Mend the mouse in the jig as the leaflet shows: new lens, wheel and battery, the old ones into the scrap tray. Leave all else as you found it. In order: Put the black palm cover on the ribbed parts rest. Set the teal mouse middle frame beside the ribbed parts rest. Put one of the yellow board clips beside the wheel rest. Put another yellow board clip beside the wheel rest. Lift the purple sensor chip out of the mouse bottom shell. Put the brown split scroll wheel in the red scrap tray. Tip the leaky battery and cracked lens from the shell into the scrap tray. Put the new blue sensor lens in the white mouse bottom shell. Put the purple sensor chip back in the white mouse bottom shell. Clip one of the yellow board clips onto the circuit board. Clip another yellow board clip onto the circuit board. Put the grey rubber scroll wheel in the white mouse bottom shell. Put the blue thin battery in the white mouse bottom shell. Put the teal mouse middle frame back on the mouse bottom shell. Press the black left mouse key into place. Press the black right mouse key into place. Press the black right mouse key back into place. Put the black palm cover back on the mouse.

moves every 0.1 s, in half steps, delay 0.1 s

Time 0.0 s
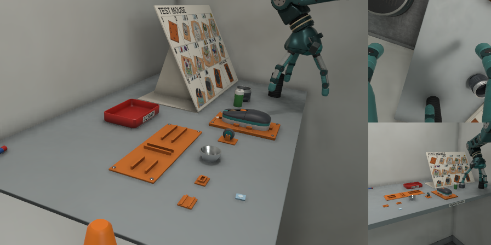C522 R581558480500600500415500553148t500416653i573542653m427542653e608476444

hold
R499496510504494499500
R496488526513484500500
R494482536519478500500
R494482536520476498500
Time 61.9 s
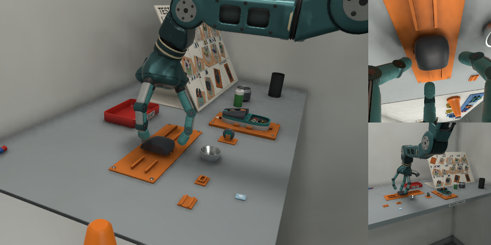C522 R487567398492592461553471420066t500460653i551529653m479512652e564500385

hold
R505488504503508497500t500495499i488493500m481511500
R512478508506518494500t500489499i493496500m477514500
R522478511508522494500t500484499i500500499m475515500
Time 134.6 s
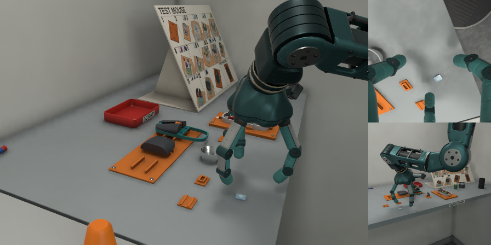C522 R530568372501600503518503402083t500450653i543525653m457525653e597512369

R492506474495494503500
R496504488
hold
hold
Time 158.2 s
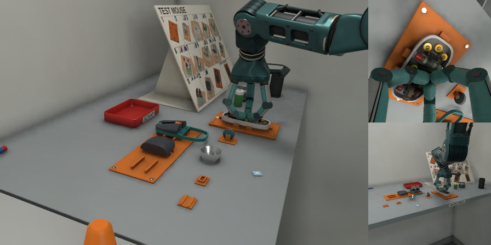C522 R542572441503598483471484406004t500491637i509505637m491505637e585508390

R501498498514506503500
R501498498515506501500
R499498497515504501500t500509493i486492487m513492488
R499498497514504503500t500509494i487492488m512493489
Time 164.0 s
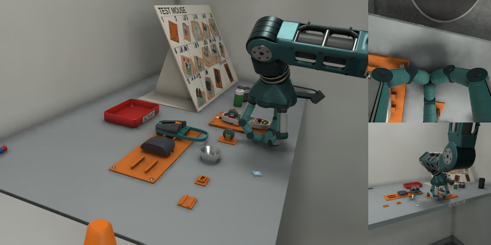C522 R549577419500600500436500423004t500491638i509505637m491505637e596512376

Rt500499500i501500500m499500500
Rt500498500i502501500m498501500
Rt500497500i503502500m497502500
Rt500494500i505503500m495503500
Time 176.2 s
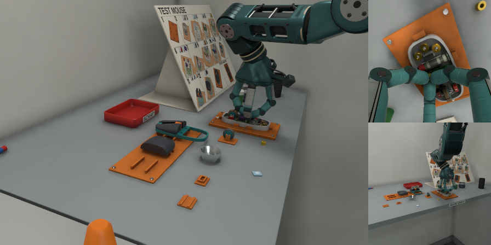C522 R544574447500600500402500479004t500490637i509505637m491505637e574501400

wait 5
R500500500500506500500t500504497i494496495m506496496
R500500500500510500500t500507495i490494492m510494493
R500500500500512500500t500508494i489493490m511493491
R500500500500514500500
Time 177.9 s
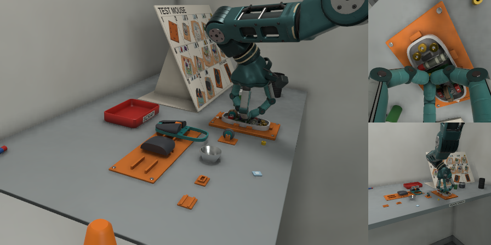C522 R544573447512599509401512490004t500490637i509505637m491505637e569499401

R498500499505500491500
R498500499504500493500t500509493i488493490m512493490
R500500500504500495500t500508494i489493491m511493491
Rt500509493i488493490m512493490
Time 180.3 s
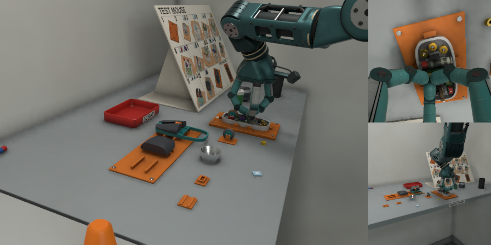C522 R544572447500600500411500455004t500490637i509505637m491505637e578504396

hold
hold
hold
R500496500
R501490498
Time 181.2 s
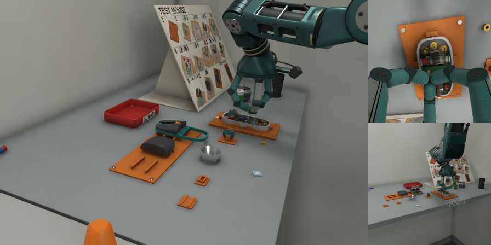C522 R544569446500600500414500450004t500490637i509505637m491505637e579505394

R497488470500490500500
R497490465500490500500
R499492460500490500500
R496494456500490500500
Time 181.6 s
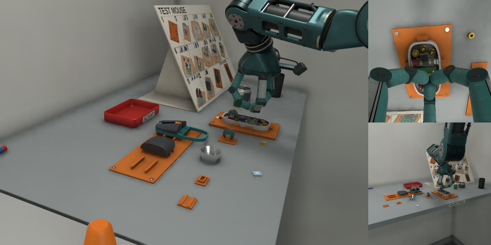C522 R544566440500600500417500444004t500490637i509505637m491505637e582507390

R497498453500490500500
R497500453498490499500
R497502453498490499500
R497504451500490500500
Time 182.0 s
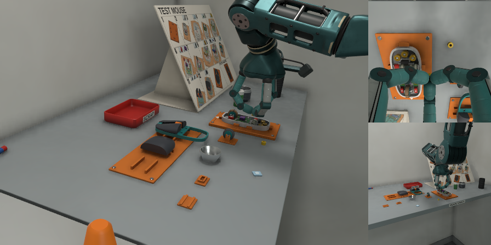C522 R543565430500600500422500438004t500490637i509505637m491505637e586509384

R498508449500488500500
R497510451500488500500
R499512453500490500500
R499512458497490501500
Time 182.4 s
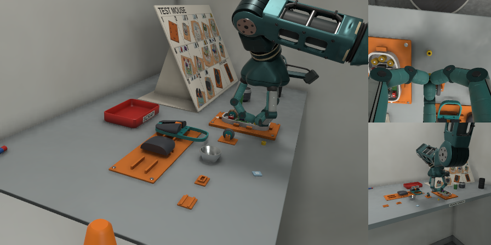C522 R543567419500600501427501431004t500490637i509505637m491505637e590511379

R500514462497490501500
R499516466500490500500
R499522470500490500500
R498524474500492500500
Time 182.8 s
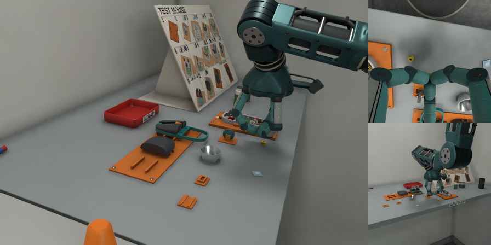C522 R543570411500600500433500426004t500490637i509505637m491505637e593511376

R499526483498494499500t500509493m511493492
R499526489
R499518496
R498508499
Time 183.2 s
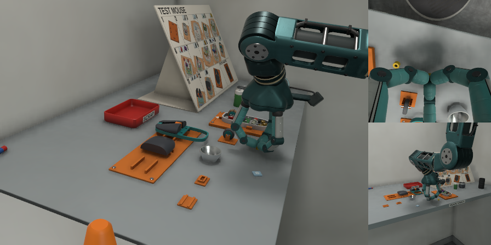C522 R543576406500600500436500423004t500490637i509505637m491505637e594512375

R500504500
R500504500
R500504500
R500504500
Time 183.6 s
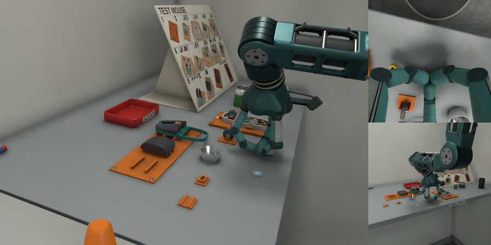C522 R542577406500600500436500423004t500490637i509505637m491505637e594512375

hold
hold
Ri489493491
Ri489493491m511493491
Ri489493491
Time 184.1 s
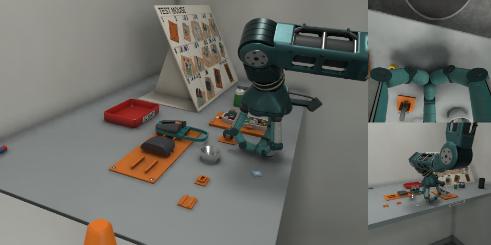C522 R542578406500600500436500423004t500490637i509505637m491505637e594512375

Ri489493491
Rt500507495i492495494m508495494
Rt500502498i497498498m503498498
Rt500499500i501500500m499500500
Rt500498500i501501500m499501500
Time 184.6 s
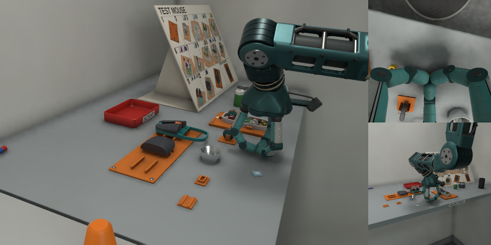C522 R542578406500600500436500423004t500490637i509505637m491505637e594512375

Rt500497500i502501500m498501500
Rt500496500i504502500m496502500
Rt500492500i508505500m492505500
Rt500490500i510506500m490506499
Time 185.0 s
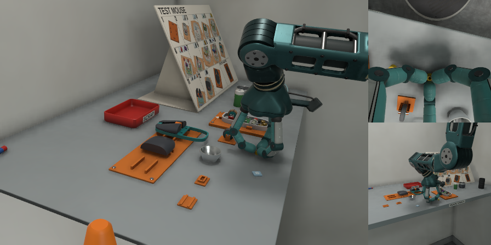C522 R542578406500600500436500423011t500486637i512507637m489507637e594512375

hold
Ri504502500
hold
hold
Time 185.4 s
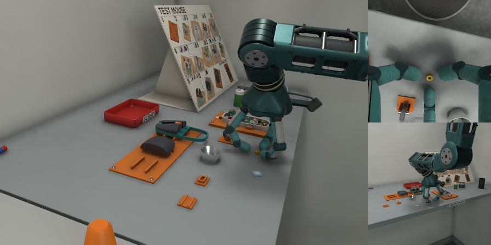C522 R542578406500600500436500423030t500477637i520512637m480512636e594512375

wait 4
R498492499
R497482501
R499474504
R500470506
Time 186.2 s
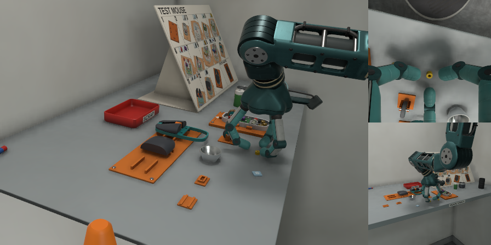C522 R542576406500600500436500423030t500477637i520512637m479512636e594512375

R501470511500494500500
R499472516502486501500
R499474523502480501500
R499476527500478500500
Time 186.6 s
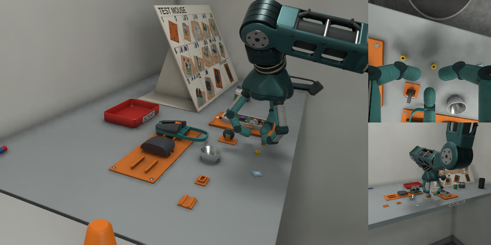C522 R542569409500600500440500420030t500477637i520512637m479512636e595512375

R500480532500478500500
R499484535500476500500
R499488540500476500500
R499490542502478501500
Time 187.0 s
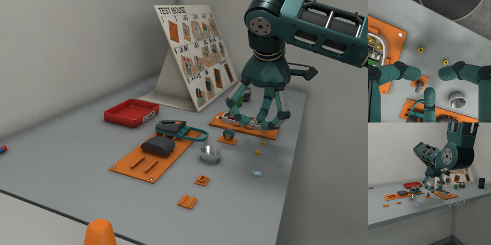C522 R542565415500600500455500411030t500477637i520512637m479512636e595512376

R499492542502478501500
R497494541502478501500
R495498540500478500500
R494500542500478500500
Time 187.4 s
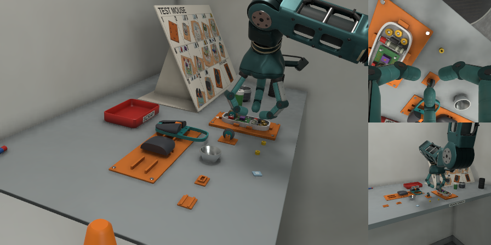C522 R541563425500600500471500404030t500477637i520512637m479512636e595512377

R496502543502478501500
R499504542502478501500
R500504538502478501500
R499506535502478501500
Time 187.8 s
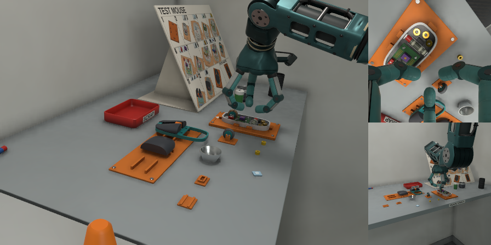C522 R541564434500600500487500401030t500477637i520512637m479512636e593511380

R497508533500476500500
R498510531500478500500
R499512527502480501500
R499516521502482501500
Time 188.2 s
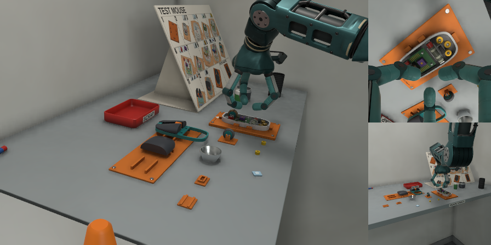C522 R540565441500600500505500400030t500477637i520512637m479512636e592511382

R500516513
R502516507
R499510504500500500500
hold
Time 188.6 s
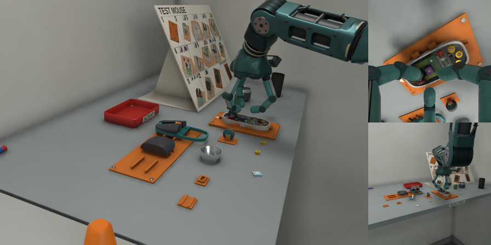C522 R540569445500600500513500401030t500477637i520512637m479512636e592511383

hold
hold
R500502500t500501500i499500500m501499500
R500504500500498500500t500503498i497498498m503498498
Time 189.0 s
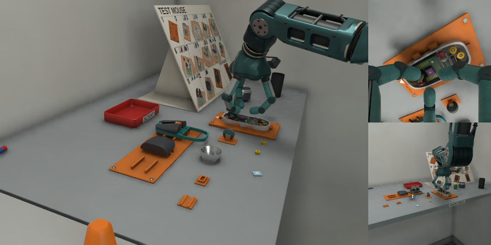C522 R540569445500600500513500401030t500477637i520512637m479512636e592510384

R500506500t500503500i498499500m502499500
R500506500t500501500i499499500m501500500
R500504500t500502499i497498499m503498499
R499504502t500499500i499500500m501500500
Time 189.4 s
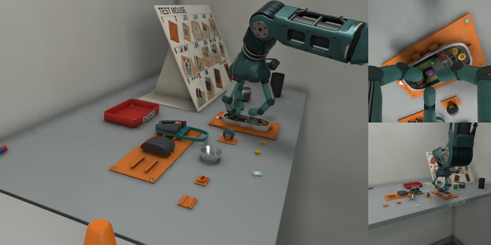C522 R540571445500600500514500401026t500479636i518511636m481511636e592510384

R499504502t500502499i497498499m503498499
R500506500t500500501i500500501m500500501
R500506500t500501500i498499500m502499500
R500508500t500500501i501501501m499500501
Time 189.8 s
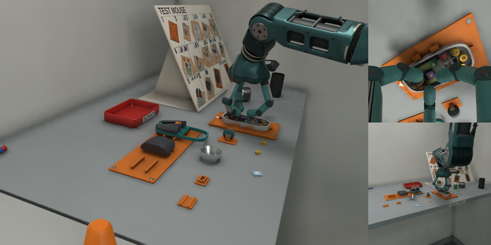C522 R540572445500600500514500401022t500480636i516509636m483510636e592510384

R500508500
R500506500
hold
hold
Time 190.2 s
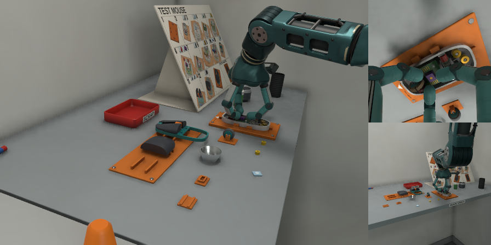C522 R540573445500600500514500401023t500480636i517510636m483510636e591510384

hold
Rt500505500i496498500m504498500
R501502498
Rt500505500i496497500m504498500
Rt500504500i496497500m504498500
Rt500504500i496497500m504498500
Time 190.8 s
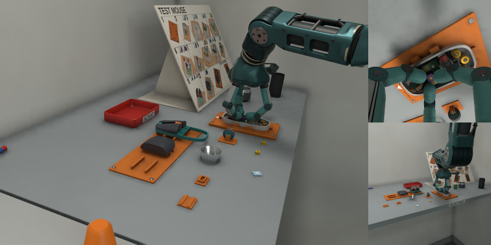C522 R540573445500600500514500401013t500486636i513508637m487508636e592510384

Rt500504500i496497500m504498500
Rt500501499i498499499m502499499
Rt500502497i495497496m504497496
Rt500503496i495497495
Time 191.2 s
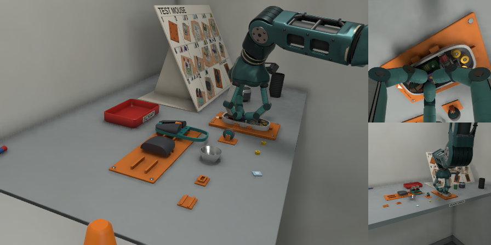C522 R540573445500600500514500401010t500487637i512507638m488507637e592510384

Rt500503497
hold
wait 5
R502498501
hold
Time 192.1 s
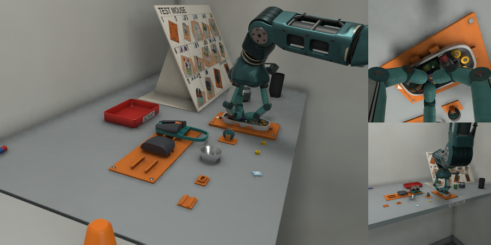C522 R540573445500600500514500401010t500487636i512507637m488507637e592510384

R500498500
hold
R498496499
hold
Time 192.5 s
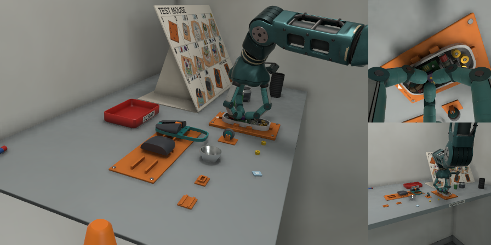C522 R540573445500600500514500401010t500487636i512507637m488507637e592510384

R500498500
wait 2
R500498500
R500496500
R500496500
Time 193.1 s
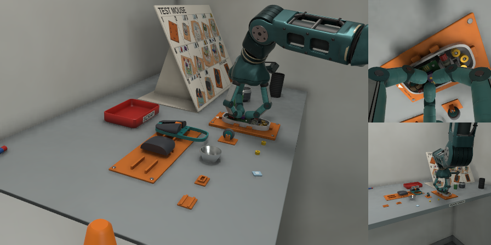C522 R540572445500600500514500401010t500487636i512507637m488507637e592510384

R500496500
hold
R500496500
R500496500
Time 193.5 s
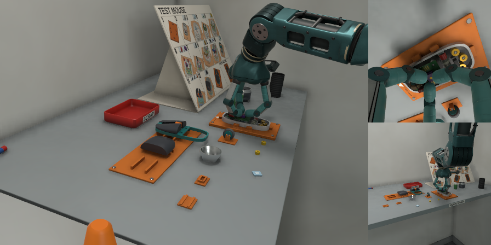C522 R540572445500600500514500401010t500487636i512507637m488507637e592510384

R500496500
R500496500
R500496500
R500496500
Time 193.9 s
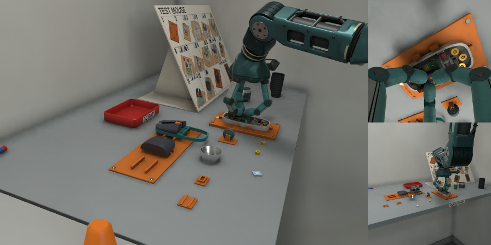C522 R540571445500600500514500401010t500487636i512507637m488507637e592510384

R503496499
R503494499
R500492500
R498490499
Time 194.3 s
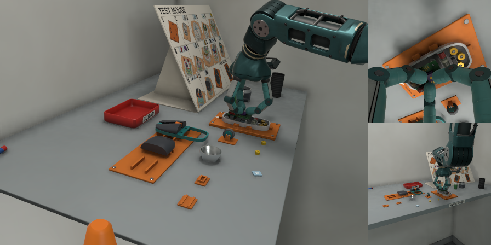C522 R540570445500600500514500401010t500487636i512507637m488507637e592510384

R498490499
R500490500
R500492500
hold
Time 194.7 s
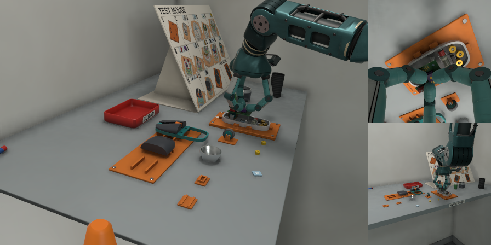C522 R540568445500600500514500401010t500487636i512507637m488507637e592510384

R500498500t500502499
hold
hold
R501496503
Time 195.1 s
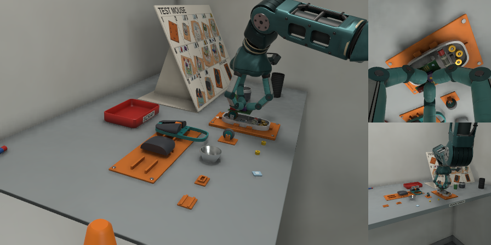C522 R540567445500600500514500401010t500487636i512507637m488507637e592510384

R504492506
R509490509
R515492513
R520494517
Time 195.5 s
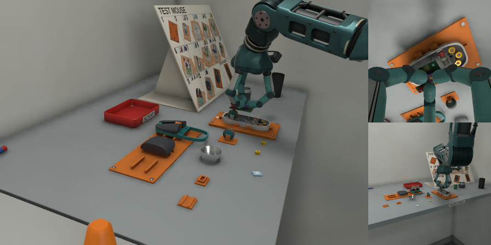C522 R541566446500600500514500401010t500487636i512507637m488507637e592510384

R522496518
R523498520
R525498521
R527500521
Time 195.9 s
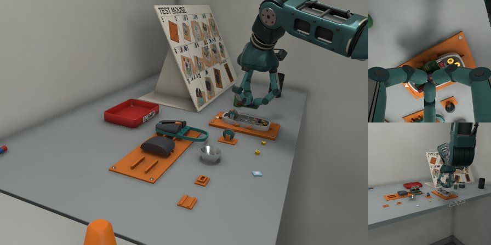C522 R546565450500600500514500401010t500487636i512507637m488507637e593510385

R528504522
R530508525
R528508524
R528510524
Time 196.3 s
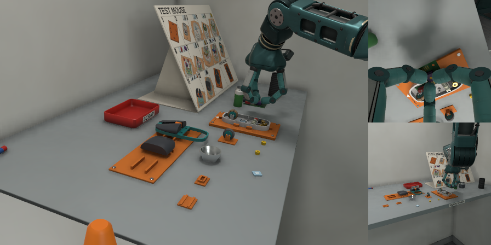C522 R552566455500600500514500401010t500487637i512507637m488507637e595511386

R526514523
R523516520
R521516520
R518520516
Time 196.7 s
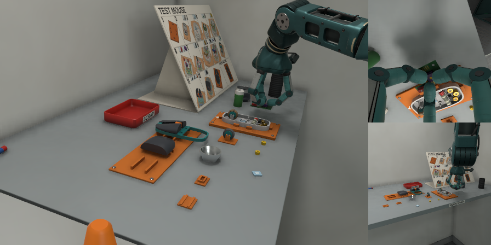C522 R557569460500600500514500401010t500487637i512507637m488507637e595510387

R515524511
R512526508
R506524506
R501516503
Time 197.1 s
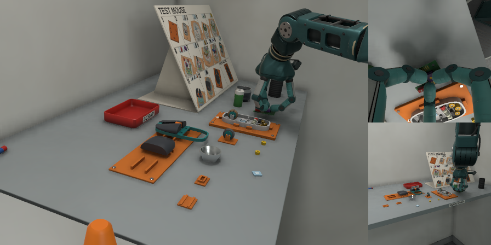C522 R561574463500600500514500401010t500487637i512507637m488507637e596510389

hold
hold
hold
hold
hold
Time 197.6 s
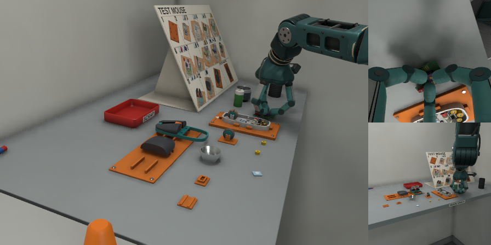C522 R561576464500600500514500401010t500487637i512507637m488507637e596510389

R500502500
R502504501
R502506501
hold
R500504500
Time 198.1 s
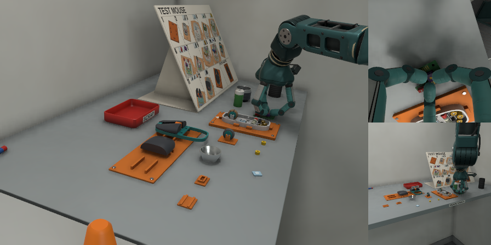C522 R561576464500600500514500401010t500487637i512507637m488507637e596510389

hold
hold
hold
Rt500501499i497499498m502498498
Rt500500499i499500500m501500500
